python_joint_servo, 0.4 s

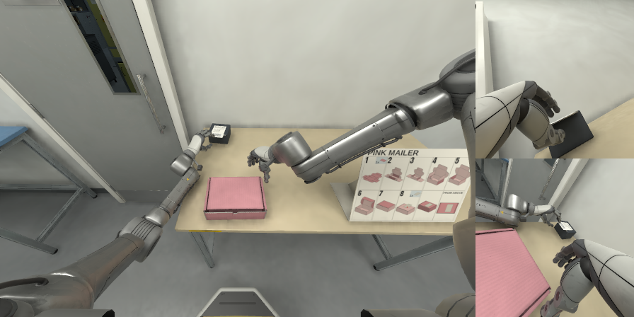R joints 99 55 -123 130 23 -44 105, 554 -83 146, 0 0 -100, 89 46 0, 85, tips 10 0 134, 25 101 135, 7 101 136, -11 102 132. L joints 31 14 -19 57 -12 19 43, 836 149 78, 74 -47 -48, -48 13 -87, 33, tips 15 -26 134, 25 -76 135, 7 -75 135, -12 -76 132. Torso joints 817. Base. Head 0 45. Camera 138 0 638, 70 0 -71, 0 -100 0
right.servo_j([1.723, 0.957, -2.143, 2.271, 0.399, -0.775, 1.826])
right.gripper.move(0.085)
right.move_thumb(0.010, 0.000, 0.134)
right.move_index(0.025, 0.101, 0.135)
right.move_middle(0.007, 0.101, 0.136)
right.move_ring(-0.011, 0.102, 0.132)
left.servo_j([0.538, 0.245, -0.330, 0.992, -0.211, 0.339, 0.750])
left.gripper.move(0.033)
left.move_thumb(0.015, -0.026, 0.134)
left.move_index(0.025, -0.076, 0.135)
left.move_middle(0.007, -0.075, 0.135)
left.move_ring(-0.012, -0.076, 0.132)
torso.move(0.817)
base.move(0.000, 0.000, 0.000)
head.move(0.000, 0.784)

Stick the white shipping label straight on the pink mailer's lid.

right.servo_j([1.723, 0.957, -2.143, 2.272, 0.399, -0.776, 1.827])
right.gripper.move(0.084)
right.move_index(0.025, 0.102, 0.135)
right.move_middle(0.007, 0.100, 0.136)
right.move_ring(-0.011, 0.101, 0.132)
left.servo_j([0.693, 0.190, -0.336, 0.733, -0.150, 0.436, 0.696])
left.gripper.move(0.034)
